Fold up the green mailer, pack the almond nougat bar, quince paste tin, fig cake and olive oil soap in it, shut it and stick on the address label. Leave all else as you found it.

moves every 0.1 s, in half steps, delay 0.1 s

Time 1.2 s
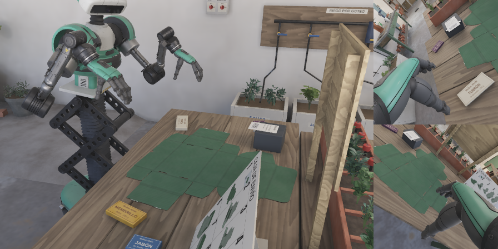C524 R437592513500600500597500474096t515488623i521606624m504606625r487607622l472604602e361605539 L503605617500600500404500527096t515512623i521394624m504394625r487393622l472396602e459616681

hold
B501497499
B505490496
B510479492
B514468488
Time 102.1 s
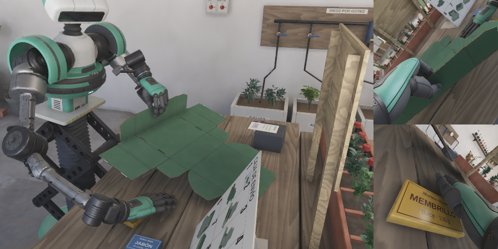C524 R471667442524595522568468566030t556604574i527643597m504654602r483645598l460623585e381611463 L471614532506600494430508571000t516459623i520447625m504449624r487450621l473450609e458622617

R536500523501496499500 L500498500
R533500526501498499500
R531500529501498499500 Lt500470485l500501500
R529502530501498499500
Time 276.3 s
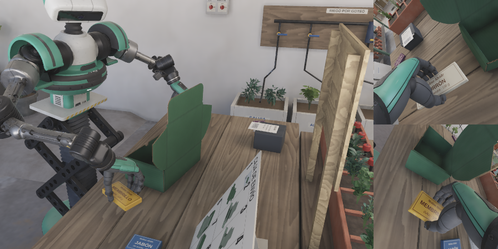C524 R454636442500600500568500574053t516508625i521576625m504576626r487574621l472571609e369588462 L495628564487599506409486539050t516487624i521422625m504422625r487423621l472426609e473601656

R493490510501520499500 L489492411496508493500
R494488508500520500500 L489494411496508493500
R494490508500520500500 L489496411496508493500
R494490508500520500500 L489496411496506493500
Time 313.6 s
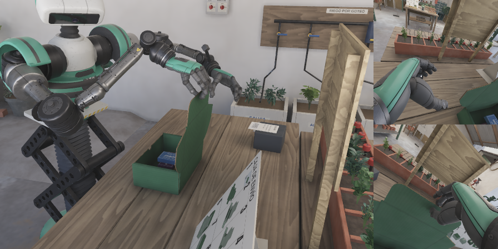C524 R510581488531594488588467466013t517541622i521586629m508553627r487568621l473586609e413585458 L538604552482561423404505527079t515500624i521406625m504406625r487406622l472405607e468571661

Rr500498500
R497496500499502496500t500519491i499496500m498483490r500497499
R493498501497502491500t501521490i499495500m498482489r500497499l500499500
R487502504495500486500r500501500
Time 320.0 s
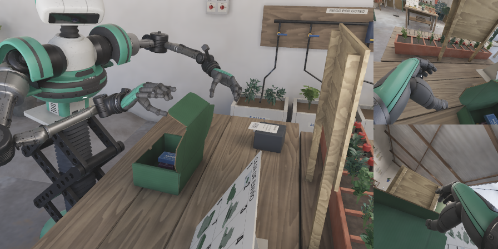C524 R483586480589537474530409473065t515512624i521602625m504582625r487584621l472594607e368602447 L538604553482560422404505527079t515500624i521406625m504406625r487406622l472405607e468571661

R477508433537494509500t500499500l500497501
R486510442537494509500l500497501
R488512442537494509500i500501500l500496501
R487512440535494508500i501500500l500496501
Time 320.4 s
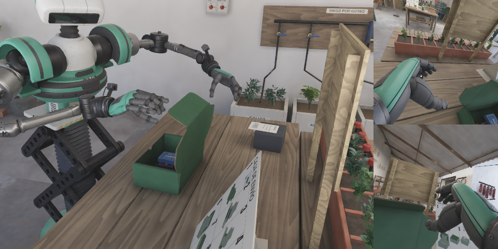C524 R478589467588547490537421452068t515511624i521604625m504583625r487584621l472591608e353591442 L538604553482560422404505527079t515500624i521406625m504406625r487406622l472405607e468571661

R486510442535492508500i500498501l500496501
R487510440537492509500i500497501
R490510440538494508500i500496500
R494512442537494509500i500497500
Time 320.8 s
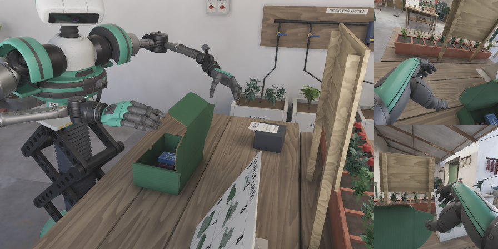C524 R476591455585552508545438435066t515511624i521601626m504583625r487584621l472586609e344581441 L538604552482560423404505527079t515500624i521406625m504406625r487406622l472405607e468571661

R498514443537494509500i500500499
R501512443535492508500i500500499
R500516445535492508500i500502498
R504516446537494509500i500499498
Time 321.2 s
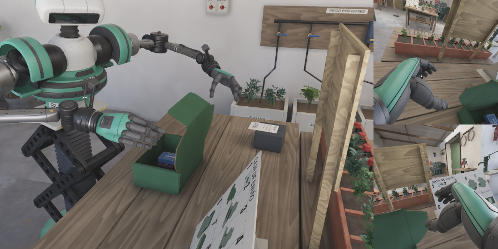C524 R475594445581553525550457425063t515511624i521595627m504583625r487584621l472586610e340576442 L538604553482560423404505526079t515500624i521406625m504406625r487406622l472405607e468571661

R509516446537494509500
R516512454531494506500i500496498
R519512462527496505500i500495499e527488491
R520510469523496506500i500495500
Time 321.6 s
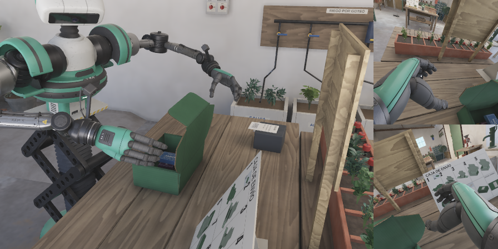C524 R477597435577549541556480420062t515511624i521592626m504583625r487584621l472586610e342574441 L538604553482561423404505526079t515500624i521406625m504406625r487406622l472405607e468571661

R512502480514498503500i500495500
Ri500496500
R499500499501500501500i500496500
hold
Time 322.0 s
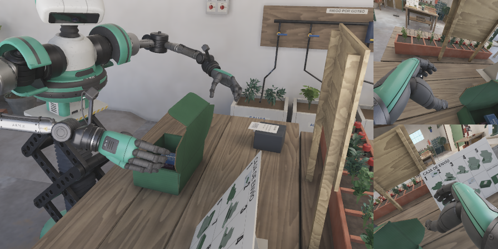C524 R479598431575545548558490419058t515511624i521585625m504583625r487584621l472586610e346572439 L538604552482561423404505526079t515500624i521406625m504406625r487406622l472405607e468571661

hold
B500499501
B499492508
B496481522
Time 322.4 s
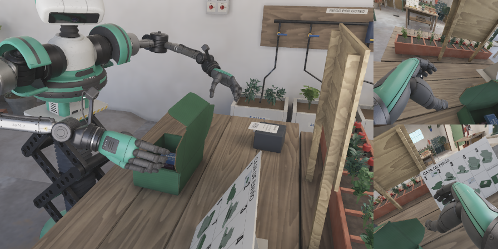C524 R480598431575546548558490419058t515511624i521583625m504583625r487584621l472586610e346572439 L538604553482560422404505526079t515500624i521406625m504406625r487406622l472405607e468571661

B493469536
B492462543
B492461544
B493467538
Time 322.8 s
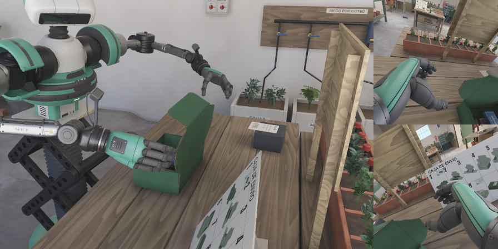C524 R483598432570546555565490425058t515511624i521583626m504583625r487584621l472586610e349572428 L530604558489560421402505518079t515500624i521406625m504406625r487406622l472405607e451571660

B496478526
hold
hold
hold
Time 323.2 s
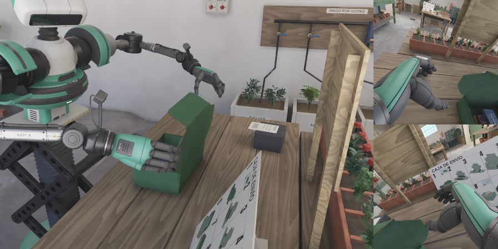C524 R486599432566545560571490430058t515511624i521583625m504583625r487584621l472586610e353572418 L523603561495561421401505510079t515500624i521406625m504406625r487406622l472405607e437571657

hold
hold
hold
hold
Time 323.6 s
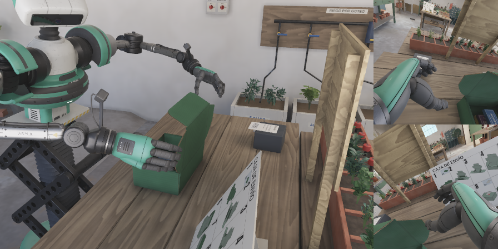C524 R486598432566546560571490430058t515511624i521583625m504583625r487584621l472586610e353572419 L524603562495561421401505510079t515500624i521406625m504406625r487406622l472405607e437571658

hold
hold
hold
R505508517t500501500m500499500r500499500 L508496465492494497500t500499500i500501500m500501500r500501500l500501500
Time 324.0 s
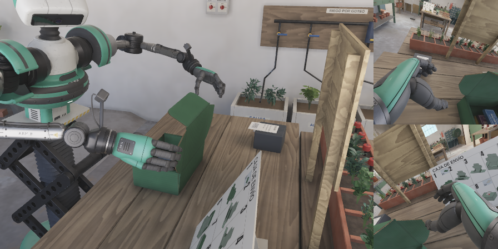C524 R486598433566546560571490430058t515511624i521583626m504583625r487584621l472586610e353572419 L524604562495560421401505510079t515500624i521406625m504406625r487406622l472405607e437571658

R512518536t500505500i500495500m500495500r500495500l501496500 L515496430483486494500t500493500i500506500m500507500r500506500l500506502
R518524544500498500500 L520496408479482493500t500488500i500512500m500512500r500511500l500509502
R518524539i500496500m500496500l500497500 L520494408479482493500t500488500i500512500m500512500r500511500l500510502
R516522540t500507500i500497500l500498500 L510500415483486494500t500499500i500501500m500502500r500506500l500505500
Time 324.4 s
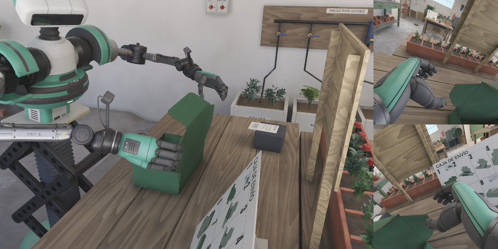C524 R489602439565546560571490431049t515515624i520579626m504579626r487579621l473582610e356575419 L527603548504551414400509500061t515492624i521415625m504415625r487414622l473413609e441583652

R515522538500500497500t500501500i501499500l500500499 L496510426490492496500t501495500i500502500m500501500r500506500l500505500
R512516533l500499500 L484520440t500499500i500503500m500503500r500502500l500501500
R508512526 L481524452499498499500t500496500m500505500r500503500l500503500
R507510521l500499500 L484522463t500499500i500501500m500501500
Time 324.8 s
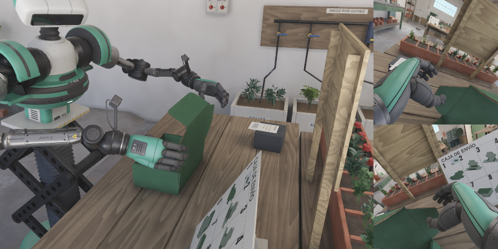C524 R492606447566545560571489431046t515517624i521578626m504578625r487579621l473581609e359582420 L526605534509546412401511495053t515487624i521419626m504419625r487420622l472418609e444601641

R507510519 L486518471t501491499i500504499m500501499
R504506513 L490510484t500499500i500502500m500502500
Lt500497500i500503500
Lt500502500i500500501
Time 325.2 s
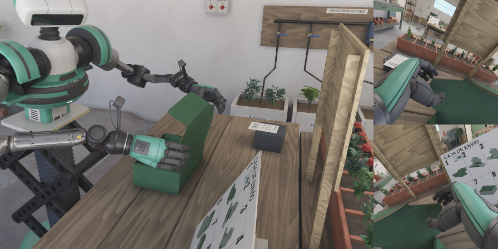C524 R493608450566545560571489431046t515516624i521578626m504578625r487579621l473580609e361585421 L524608529510546412401511495045t515482624i521423625m504421625r487422622l473420609e444607636

L500500500t500501500
Li500499500
hold
R500502500
R501504501 L499500501
hold
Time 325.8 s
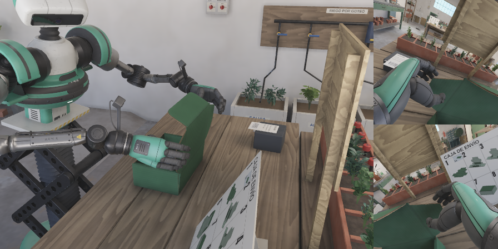C524 R493608450566545560571489431046t515516624i521578626m504578625r487579621l473580609e361585421 L524608529510546412401511495046t515484624i521422626m504423625r487422622l473420609e444607636

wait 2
Rt500505500i500495500m500495500r500495500l500495500 Lt500495500i500505500m500505500r500505500l500505500
hold
Ri500494500m500495500r500495500l500495500 Li500505500m500505500r500506500l500505500
Rt500504500i500494500m500495500r500495500l500495500 Lt500496500i500506500m500505500r500506500l500505500
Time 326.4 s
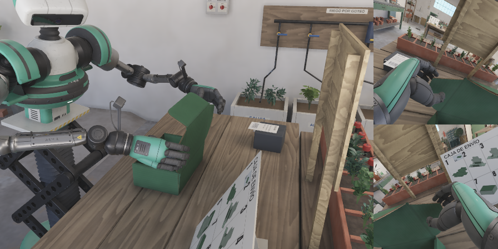C524 R493608450566545560571489431039t515520624i521574626m504574626r487575621l473576609e361585421 L524608529510546412401511495039t515481624i521426626m504426625r487425622l472424609e444607636

Rt500504500i500494500m500495500r500496500l500495500 Lt500496500i500505500m500505500r500506500l500505500
Rt500504500i500494500m500495500r500496500l500495500 Lt500496500i500506500m500505500r500506500l500505500
Rt500504500i500494500m500495500r500496500l500495500 Lt500496500i500506500m500505500r500506500l500505500
Rt500504500i500494500m500495500r500496500l500495500 Lt500496500i500506500m500505500r500506500l500505500
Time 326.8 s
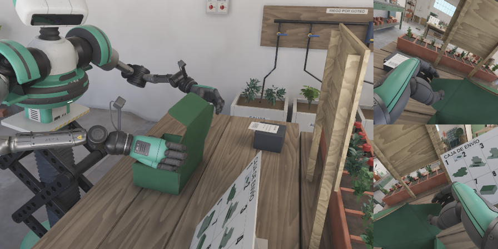C524 R493608450566545560571489431028t515524624i521567626m504568626r487570621l472570609e361585421 L524608529510546412401511495029t515476624i521432626m504432625r487433622l472430609e444607636

Rt500504500i500494500m500494500r500496500l500495500 Lt500496500i500506500m500505500r500506500l500505500
Rt500505500i500494500m500494500r500496500l500495500 Lt499496500i500506500m500505500r500506500l500505500
Rt500505500i500494500m500494500r500496500l500495500 Lt499495500i500506500m500505500r500506500l500505500
Rt500505500i500494500m500494500r500496500l500495500 Lt500495500i500506500m500505500r500506500l500505500
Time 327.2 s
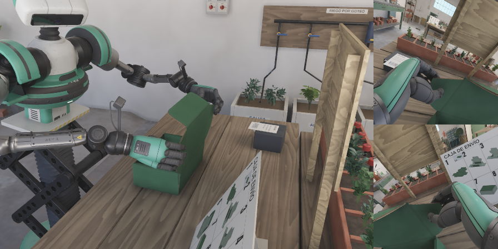C524 R493608450566545560571489431018t515528624i521560626m504562626r487565621l472565609e361585421 L524608529510546412401511495019t516472624i521439626m504438625r487440622l472436609e444607636

Rt500505500i500493500m500494500r500496500l500495500 Lt500495500i500506500m500505500r500506499l500505500
Rt500505500m500494500r500496500l500495500 Lt500495500i500506500m500505500r500505499l500505500
Rt500503500m500495499r500496500l500495500 Lt500495500m500505500r500501499l500505500
Rt501514495i499491496m500497498r500491500l501492500 Lt501494498i500505498m500501499r500501500l501506500
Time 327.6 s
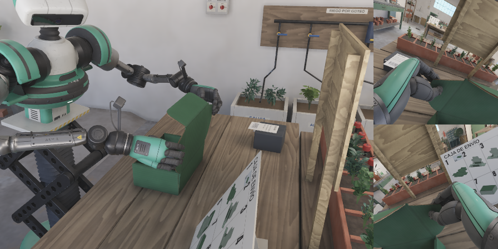C524 R493608450566545560571489431005t515533625i522553627m504553626r487560621l472557609e361585421 L524608529510546412401511495005t515466625i521447626m504445626r487447622l472443609e444607636

Rt503527489i498484493m500495497r500489500 Lt502480492i499512494m500504497r501502499l501506500
R500500500t505536481i497481490m501493495 Lt504468485i499518491m500506496r501504498
R500498497500500500500t504533483 Lt504466483i498519491m500507496r501505498
R500498497t504534483i496481491m501492496r501494497l500499500 Lm501507496r500504498l500501500
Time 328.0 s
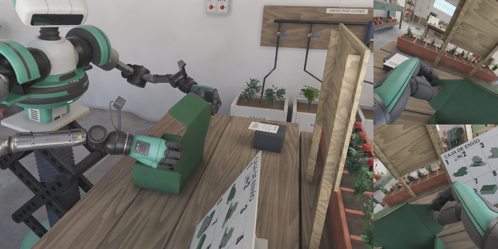C524 R493609450565545561571489431000t516537624i522550625m504550624r487550622l473550609e361585421 L524608529510546412401511495000t515462624i520449625m504448624r488448621l473450609e444607636

Rt503532484 Li500520491
hold
Rt503533483 Lm500507497r501503499
hold
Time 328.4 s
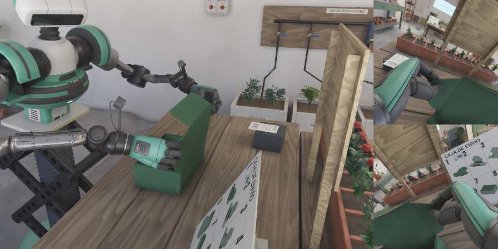C524 R493608450565545561572489431000t516537624i522550625m506549624r487549622l473549609e361585421 L524608528510546412401511495000t516462623i520449625m505449624r487449621l473451609e444607636

R497500503500508503500 L497500500501492504500
R491500508500520508500 L490500498504478510500
R488500514501530510500 L480500497507468510500
R488500514500536508500 L477500497507462504500
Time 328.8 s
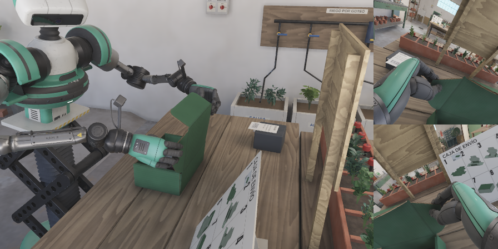C524 R493608451568547557568491427000t516537624i522550625m506550624r487549622l473549609e361586421 L523608529514547413401508489000t515462623i520449625m505449624r488449621l473451609e443610634

R488500517498536507500e515526510 L477500494504460501500
R488500517499536504500 L476500492503460500500
R487500518497536503500r502493497 L475500491503460503500
R488500522499536504500 L470500490501462507500e497534436
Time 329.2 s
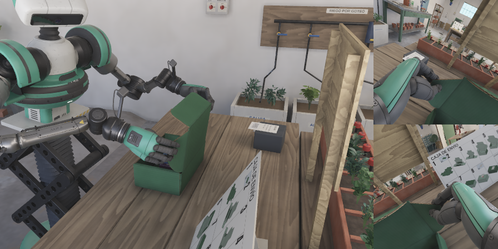C524 R490608453576550541550494414000t516537624i522550625m506550624r487549622l473549609e363592423 L520608529533550420406507466000t515462623i520449625m505449624r488448621l473451609e439620625

R488500525503536506500 L469500485498466513500
R490500527507532507500 L472500483495470515500
R491498528511530509500 L474500478493472515500
R494498531515526507500e550524526 L474502475490474515500
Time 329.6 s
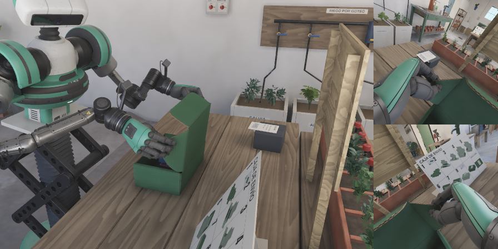C524 R488608456583552521527495404000t516538624i522549625m506550624r487550622l473549609e371599427 L515607528549553431418502443000t515461623i520450625m505449624r488448621l473451609e438626612

R495500532515524505500 L476502473488476514500
R498500532517522503500 L479504470487476512500
R501502533517524503500 L482504467486474511500
R504502533517524500500 L484504466487472510500e500502434
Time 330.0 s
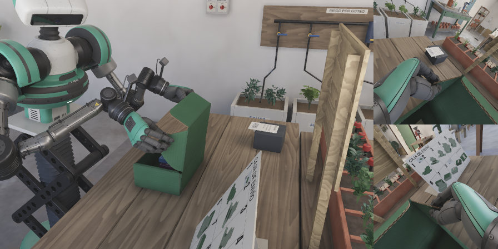C524 R486607461584554509507507400000t516537624i522549625m506549624r487549622l473549609e380604433 L510607523557553438432489428000t515462623i520450625m505449624r488449621l473451609e438628599

R506502533516524499500 L488504470490476507500
R511502534516526496500
R511502531511520497500e545512538
R509502524507508499500i497482491m499492496r502492496
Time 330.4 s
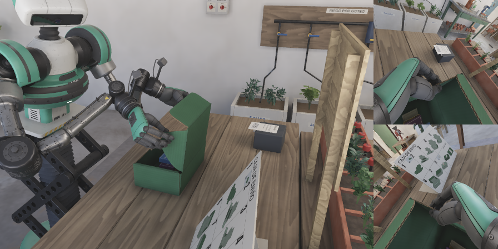C524 R486607465585553500490516402000t516537624i522549625m506550624r487549622l473549609e390609441 L508607520565552444445481418000t515462624i520450625m505448624r488449621l473451609e438628589

R507502516504500499500 Lm500509496
hold
hold
R497508517502494490500e486518505 L490510493493504493500
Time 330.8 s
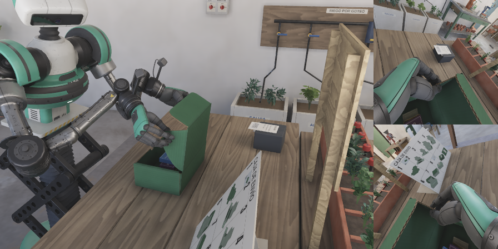C524 R487607467585552493481518404000t515537624i520550625m504551624r487550622l473549609e393609443 L508607520566552445446481418000t515462624i520449625m505448624r488448621l473451609e438628589

R488514522497494483500e469534511 L479516495490504484500
R481520524495494477500e454542513 L473522498489504477500
R480522522493494473500e447540515 L472524499488506476500
R480526522495494474500e445540515 L472526499486506477500
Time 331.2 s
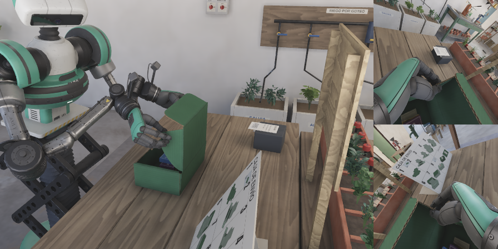C524 R484609469590543491483515403000t515537624i520550626m504552625r487550622l473549609e388614445 L505609521571542444445484418000t515462623i520449626m504448624r488449621l473451609e434631594

R481526521496494476500e446538516 L475526500488506479500
R481528521499492482500e449534519 L475526500490506484500
R483528519502492487500e452530519 L476526498492506491500
R483528519504492493500e459522518 L479526498493506498500
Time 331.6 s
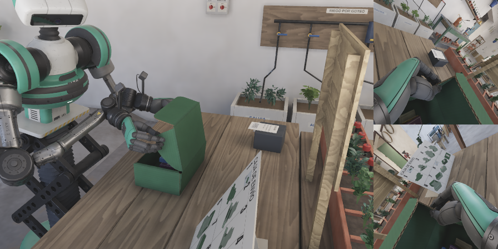C524 R479612471596527489485512402000t515537623i520550625m504552625r487550622l473549609e378622448 L500612523576526441442488420000t515462623i520449626m504448624r488448621l473451609e428633604

R485528520t505532484r502490495 L480526497
R491522517e479510510 L486520494
L494514491499506504500t505469484i499520490m500510494r500505498
hold
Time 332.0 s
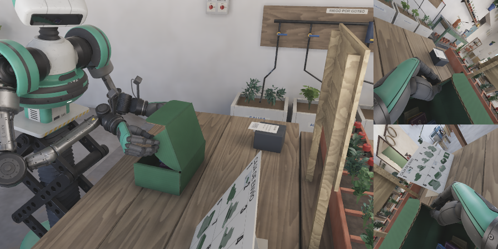C524 R475615472597522489486512402000t514538623i520551626m504552625r488551623l473549609e371625451 L496615524577523440441487420000t515462623i520449626m504447625r488448622l473451609e425633607

hold
R498520513507492504500 L493516493
R493528515508492503500e476510509 L486526494497508506500
R490532515 L483530497
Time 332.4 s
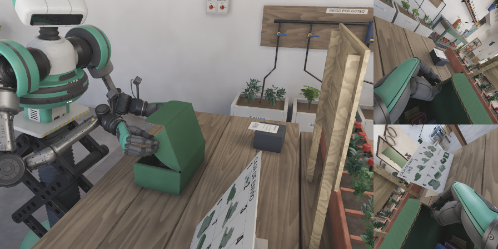C524 R475615472597522490487513402000t514538623i520551626m504552625r488551623l473549609e370625451 L496616524577522440441487420000t515462623i521449625m503447624r487448622l473451609e424633608

R493532515507492504500e471512514 L486530497497508506500i498519491m502511494
R496530513507492504500e471512514 L490528496
R497528511 L490526496
R497526506507492504500t506531485m501489494r501489493e474506508 L496522499500506506500
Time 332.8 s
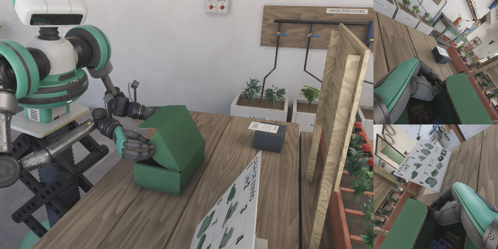C524 R472620474597522491488515402000t514537623i520551626m504553626r488551623l473549609e365628454 L493620526576521438440485421000t515462623i522449626m504447625r487448622l473451609e421633611

R497522500e472506508 L500518503498506507500
R499516499i499482492e474504508 L503512506500506506500
R500510497 L504508504
R500508497t507533484i499484493e487500501
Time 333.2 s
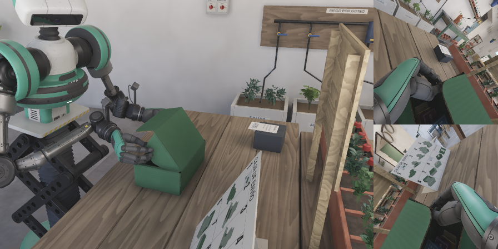C524 R470622473597522493489516402000t514537624i520549625m503552625r486551622l473549609e360629456 L492623527575522437439483422000t515462624i522450625m505448624r487448622l473451609e420633614

L503506497i498516492r501506497
hold
hold
R506506503t505526489i499490495m502492496r502492496
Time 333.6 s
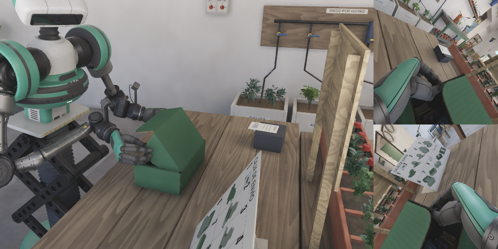C524 R470622473597522493490516402000t514536624i521548625m503552625r486552622l473549609e359629456 L492623528574522437439484423000t514463624i520451625m505448624r486448622l473451609e420632615

R506502503t502509498i500496499m501497499r501497499
Rt500499500i500501500m500501500r500501500
R501502501t500499500m499502500r500501500l500502500
R486498505501500499500t500499499i500502500r500502500l500503500
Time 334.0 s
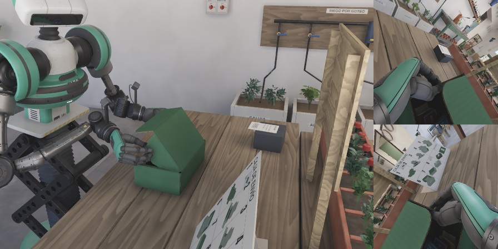C524 R470622473597523494490517402002t513534624i521550625m503553626r486553622l473549609e359629456 L492623528574522437439484423000t514463624i519451625m505448624r486448621l473451609e420632615

R470492509499504496500t500498500i500502500m499503500r500502500l500504500
R462486504497508494500t500495500i500509501m500507500r500505500l500507500
R463488491496510493500t501490500i500518501m500512500r501510499l499516501
R471490467497512491500t502484500i500516500m501515500r501514500l499516500
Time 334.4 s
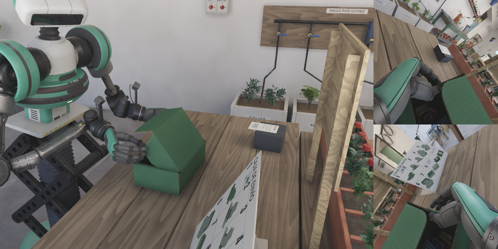C524 R464620473597520490487516402013t513529624i521556626m503558625r486557622l473555609e356630457 L492623528574523437439483423000t514463624i519451625m505448624r486448621l473451609e420632615

R477494447497512494500t502482500i500517499m501516500r501515499l500516500e465494498
R493492440494504503500t501483500i500517499m501517500r501517500l500518500
R511490445490494513500t500489500i500515500m501515500l500516500
R525486448488484520500t500496500r500512500l501510499
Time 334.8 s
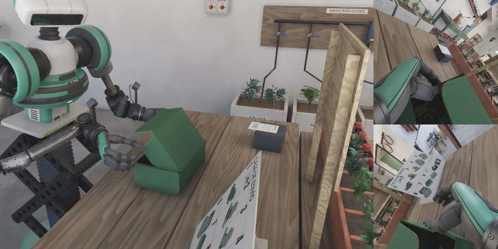C524 R461619463597519485482513402055t515509624i521579625m504579625r488577622l472579610e349628455 L492623528574523437439483423000t514463624i519451625m505448624r486448621l473451609e420632615

R532484452487478524500t500501500i500504500m500504500l501505499
R532482461485474525500l500503500
R529480469484474527500t500501500r500501500l500502500
R523476481484476527500l500501500
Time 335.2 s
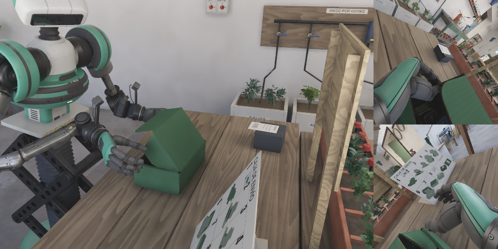C524 R467616454594534498497501400062t515508624i521585625m504586625r488586622l472588609e349620444 L492623528574523437439483423000t514463624i519451625m505448624r486448621l473451609e420632615

R520472489485476525500 Lt507468484m500511493r502506497
R519470493487474527500e519456457
R518468496487474527500
R518468496485474525500
